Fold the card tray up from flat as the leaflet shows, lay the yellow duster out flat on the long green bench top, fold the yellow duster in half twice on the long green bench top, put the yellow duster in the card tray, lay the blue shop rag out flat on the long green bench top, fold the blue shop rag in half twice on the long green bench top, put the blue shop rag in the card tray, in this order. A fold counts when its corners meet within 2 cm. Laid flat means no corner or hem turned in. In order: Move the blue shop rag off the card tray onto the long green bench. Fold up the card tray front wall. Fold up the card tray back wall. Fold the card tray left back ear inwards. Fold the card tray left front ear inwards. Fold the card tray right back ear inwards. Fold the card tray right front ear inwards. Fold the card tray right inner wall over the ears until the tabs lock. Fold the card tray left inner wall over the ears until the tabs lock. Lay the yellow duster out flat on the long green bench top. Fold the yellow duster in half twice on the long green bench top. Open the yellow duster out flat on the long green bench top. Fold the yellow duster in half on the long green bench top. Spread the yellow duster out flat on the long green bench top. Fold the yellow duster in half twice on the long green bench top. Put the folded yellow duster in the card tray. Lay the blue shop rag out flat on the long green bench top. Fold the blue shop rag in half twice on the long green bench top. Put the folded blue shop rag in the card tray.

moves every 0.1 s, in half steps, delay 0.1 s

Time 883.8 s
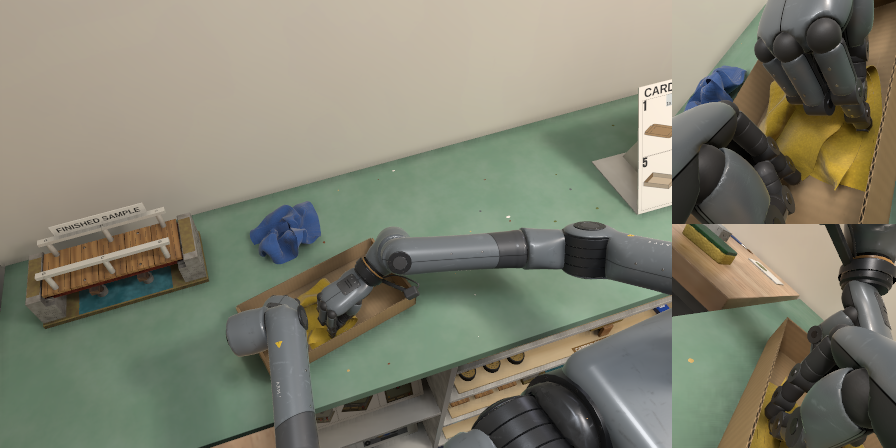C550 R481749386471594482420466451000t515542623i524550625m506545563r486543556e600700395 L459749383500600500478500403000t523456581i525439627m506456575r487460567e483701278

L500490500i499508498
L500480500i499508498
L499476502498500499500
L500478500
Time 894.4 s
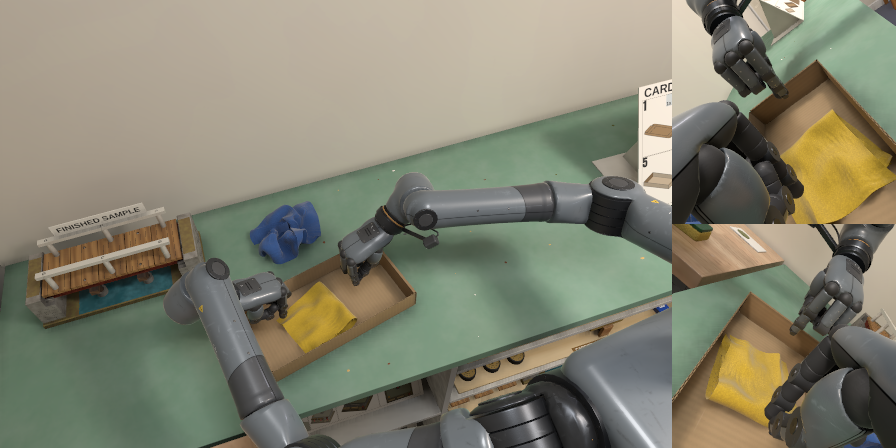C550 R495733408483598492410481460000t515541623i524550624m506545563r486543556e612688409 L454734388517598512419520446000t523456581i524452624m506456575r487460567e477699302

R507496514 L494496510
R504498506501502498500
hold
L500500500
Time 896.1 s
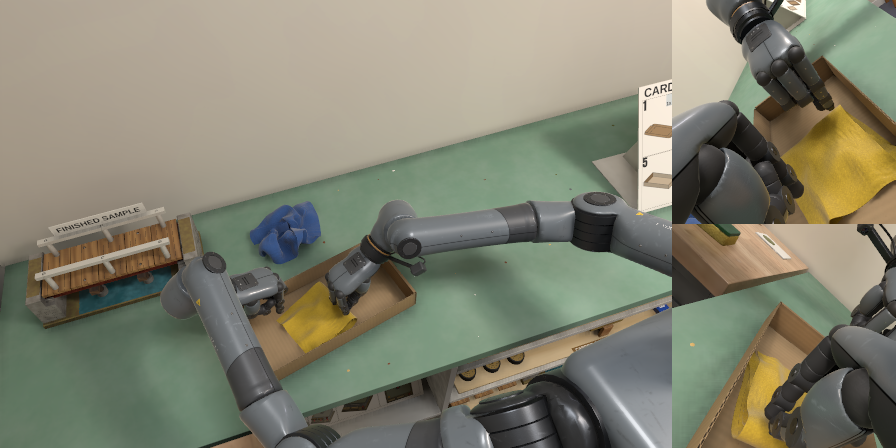C550 R488742394485598491414483452000t515541623i524550624m506545563r486543556e604691403 L453734390516598512419520446000t523456581i524452624m506456575r487460567e477699305

R500504500
hold
hold
hold
R504502502
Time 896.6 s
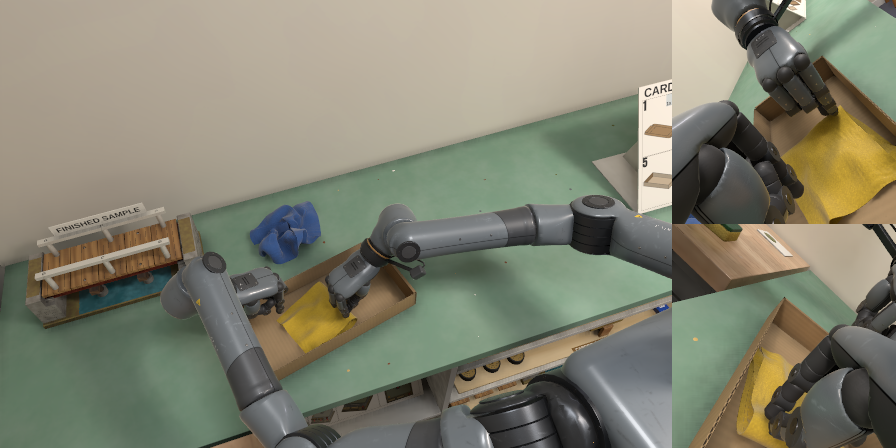C550 R488744394485598491414483452000t515541623i524550625m506545563r486543556e603692402 L453734390516598512419520446000t523456581i524452624m506456575r487460567e477699305

R506506502
R507508503
R507508503
R507508505
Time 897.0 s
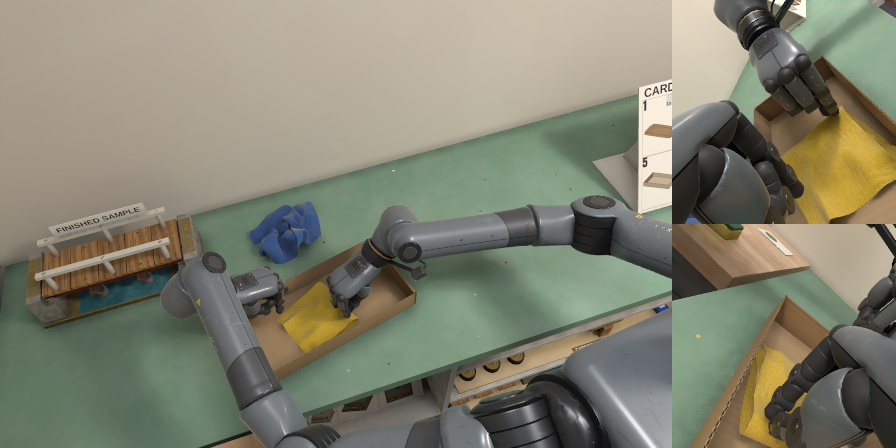C550 R489745394485598491414483452000t515541623i524550624m506545563r486543556e604693403 L453734390517598512419520446000t523456581i524452624m506456575r487460567e477699305

R508508506
R509508504
R509506504
R509506504
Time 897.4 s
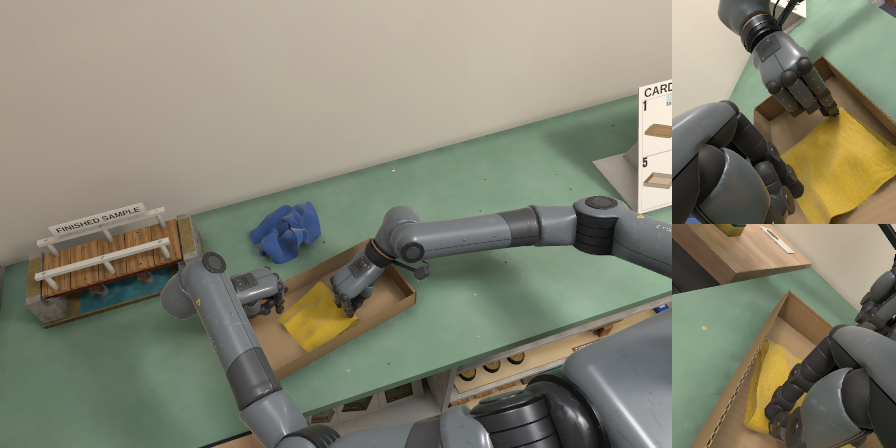C550 R491747395485598491414483452000t515541623i524550624m506545563r486543556e606694403 L453734390517598512419520446000t523456581i524452624m506456575r487460567e477699305

hold
hold
R500500500
hold
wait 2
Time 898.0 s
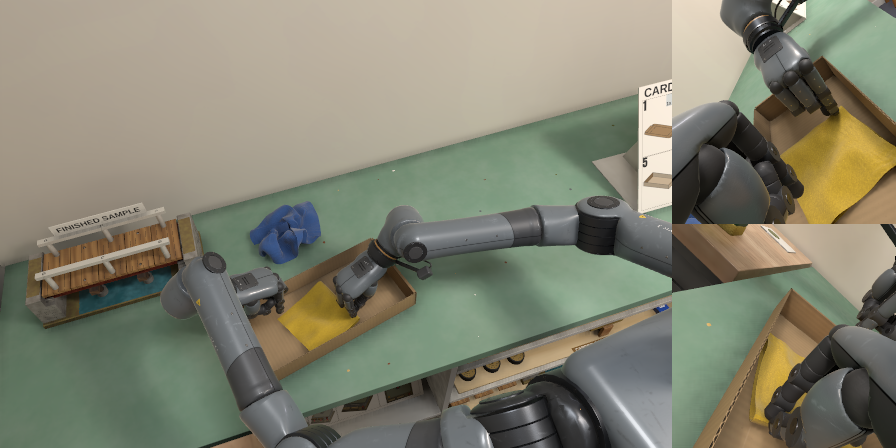C550 R492747396485598491414483452000t515541623i524549624m506545563r486543556e607694404 L453734390516598512419520446000t523456581i524452624m506456575r487460567e477699305

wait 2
R500492500
R501484503499498502500
R507482514495498507500
R513486525493498512500
R519496532491496516500
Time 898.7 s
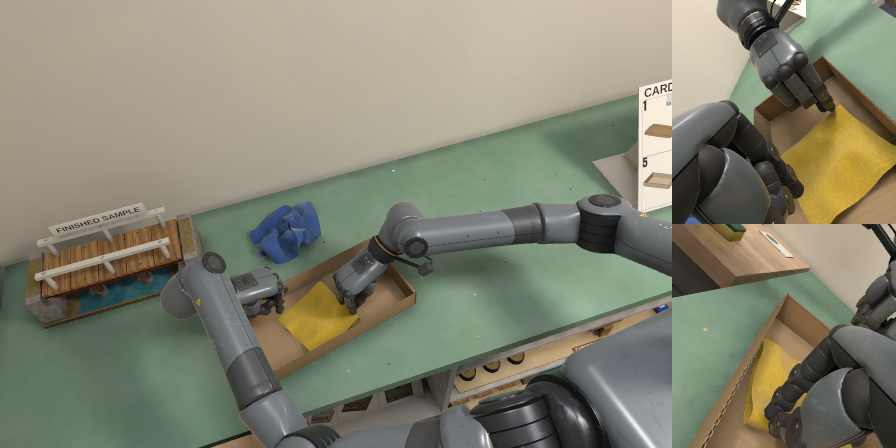C550 R492745397483598490415480451000t515541623i524549624m506545563r486543556e608694405 L452734390517598512419520446000t523456581i524452624m506456575r487460567e477699305

R521504533490496518500
R515514526490498513500
R508522516494498508500
R502522505
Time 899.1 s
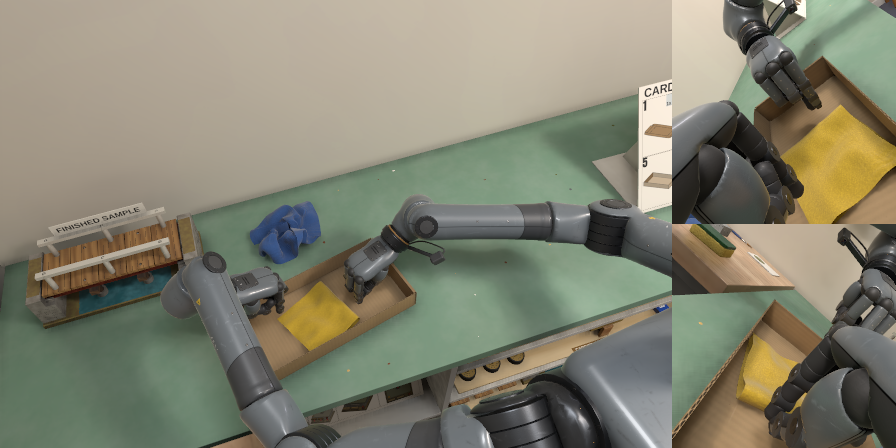C550 R496745403472595483419467451000t515541623i524549624m506545563r486543556e614699405 L453734390516598512419520446000t523456581i524452624m506456575r487460567e477699305

R500518500
R499508497
hold
hold
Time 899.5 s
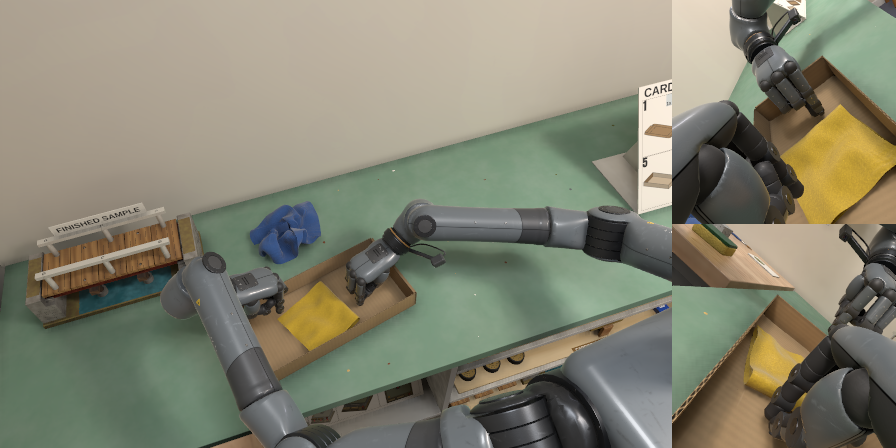C550 R496749404471594482420466451000t515541623i524549624m506545563r486543556e613701404 L453734390517598512419520446000t523456581i524452624m506456575r487460567e477699305

hold
R498500499
R494500498
R492500494
R492498494
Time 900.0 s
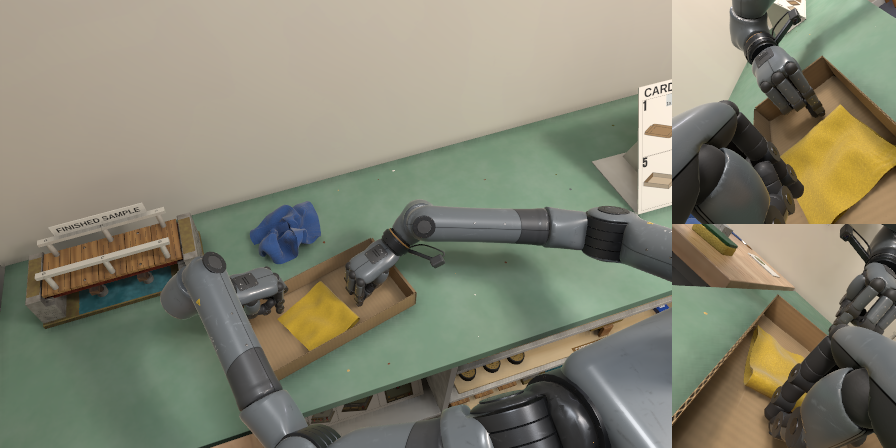C550 R495749403471594482420466451000t515541623i524549624m506545563r486543556e613701404 L453734390516598512419520446000t523456581i524452624m506456575r487460567e477699305

R492498494
R492500494
R490500494
R489500495
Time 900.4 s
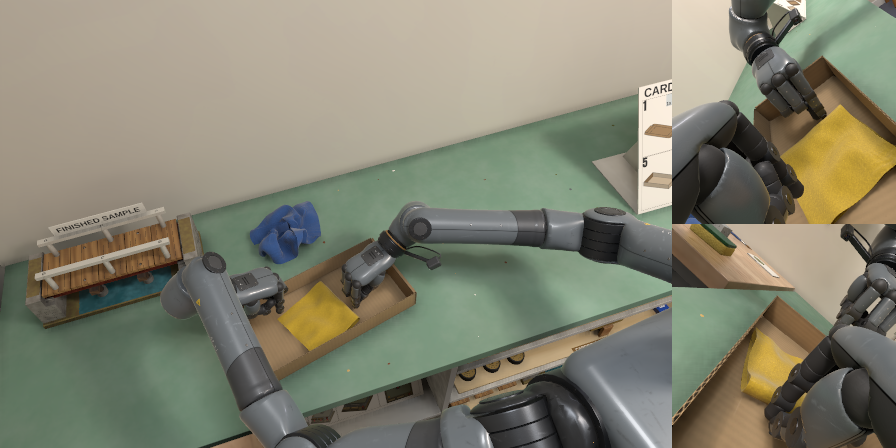C550 R493749402471594482420466451000t515541623i524549624m506545563r486543556e611701403 L453734390516598512419520446000t523456581i524452624m506456575r487460567e477699305

R489498495
R492500494
R492500494
R492500494
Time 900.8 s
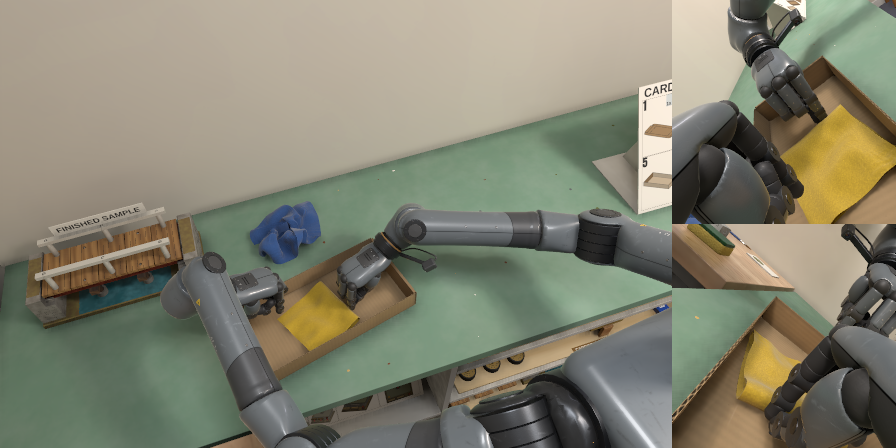C550 R491749401471594482420466451000t515541623i524549624m506545563r486543556e608700401 L453734390516598512419520446000t523456581i524452624m506456575r487460567e477699305

R490498494
R492500494
R493500495
R495500496
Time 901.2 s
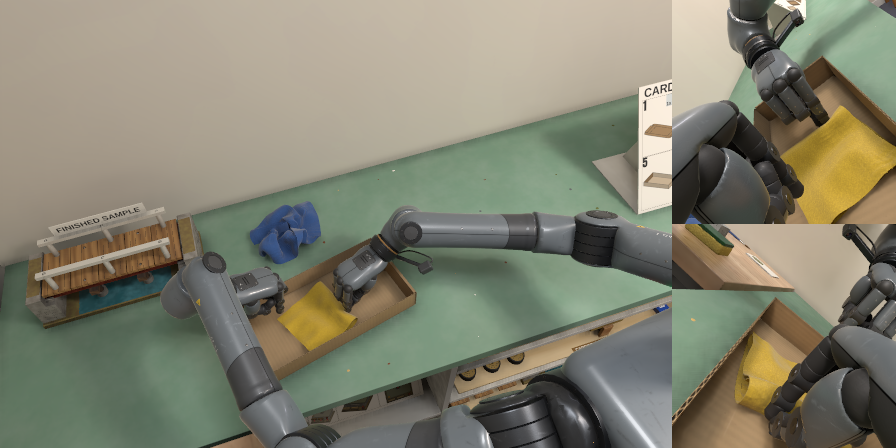C550 R489749400471594482420466451000t515541623i524549624m506545563r486543556e606700400 L453734390516598512419520446000t523456581i524452624m506456575r487460567e477699305

R497498497
hold
R500500500
hold
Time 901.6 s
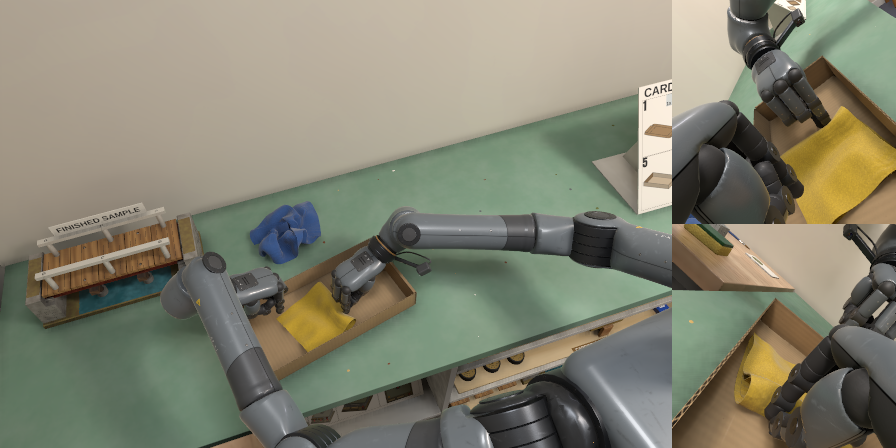C550 R488749399471594482420466451000t515541623i524549624m506545563r486543556e606700400 L453734390516598512419520446000t523456581i524452624m506456575r487460567e477699305

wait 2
R506498502
R512498507
R520498510
R521498511
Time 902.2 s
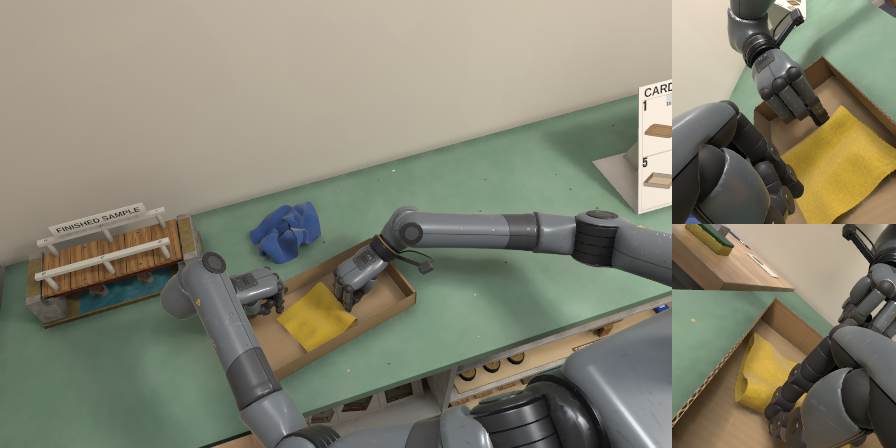C550 R490749400471594482420466451000t515541623i524549624m506545563r486543556e607700400 L453734390517598512419520446000t523456581i524452624m506456575r487460567e477699305

R520492508502500496500e519492517
R517484507502502494500
R513476501503502493500
R506474496504502491500
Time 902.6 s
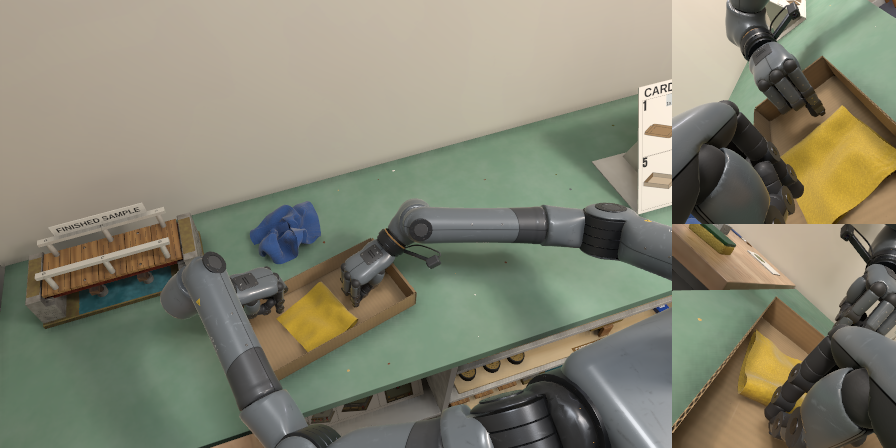C550 R494746402473595484419469451000t515541623i524549624m506545563r486543556e611699404 L453734390517598512419520446000t523456581i524452624m506456575r487460567e477699305

R499474491505502489500
R497476486506502490500
R492478482506502492500
R489484480503502493500
